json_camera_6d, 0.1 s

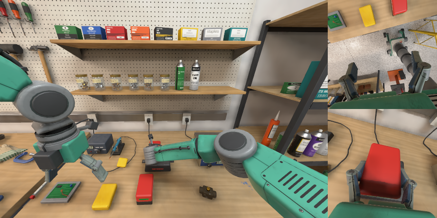R -60 262 715, -2 24 97, 100 -1 3, 77. L -227 185 290, 0 93 38, 100 0 0, 116. Base. Head 0 22. Camera 633, 0 -93 -38
{"right": {"position": [-0.060, 0.262, 0.715], "rotation": [-0.011, -0.971, 0.241, 1.000, -0.005, 0.026], "gripper": 0.077}, "left": {"position": [-0.227, 0.185, 0.290], "rotation": [0.000, -0.377, 0.926, 1.000, 0.001, 0.001], "gripper": 0.116}, "base": [0.000, 0.000, 0.000], "head": [0.000, 0.384]}

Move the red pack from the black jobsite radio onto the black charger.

{"right": {"position": [-0.059, 0.265, 0.720], "rotation": [-0.011, -0.972, 0.237, 1.000, -0.005, 0.027], "gripper": 0.068}, "left": {"position": [-0.227, 0.185, 0.289], "rotation": [0.000, -0.377, 0.926, 1.000, 0.002, 0.001], "gripper": 0.116}, "base": [0.000, 0.000, 0.000], "head": [-0.001, 0.383]}
